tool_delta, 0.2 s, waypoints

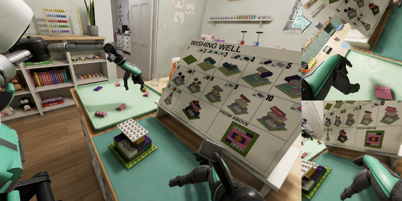R 109 329 233, -49 72 50, 72 0 70, 96, tips 15 -12 123, 21 106 124, 4 106 125, -13 107 122, -28 104 102. L -77 289 661, 0 100 -1, -100 0 -5, 38, tips 15 -10 124, 15 -84 125, 6 -43 75, -10 -40 66, -21 -39 60. Camera 393, 2 48 88, 100 -4 0

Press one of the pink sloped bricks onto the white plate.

R500500500 L480495504500499481501t500501500i500500500m500500500r500500500l500500500
